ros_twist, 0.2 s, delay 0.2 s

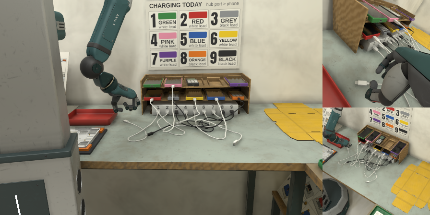R 254 -269 868, 30 4 -95, 15 -99 0, 11, tips 17 29 107, 17 66 108, 7 43 74. Base. Camera -742 -262 1178, 95 -14 -29, -15 -99 -3

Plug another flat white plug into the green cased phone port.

twist: {linear: {x: -0.002, y: 0.004, z: -0.006}, angular: {x: 0.01, y: 0.03, z: 0.04}}
gripper: {position: 0.011}
thumb: {thumb_x: 0.000, thumb_y: 0.000, thumb_z: 0.000}
index: {index_x: 0.000, index_y: 0.000, index_z: 0.000}
middle: {middle_x: 0.000, middle_y: 0.000, middle_z: 0.000}
cmd_vel: {linear: {x: 0.000, y: 0.000}, angular: {z: 0.00}}
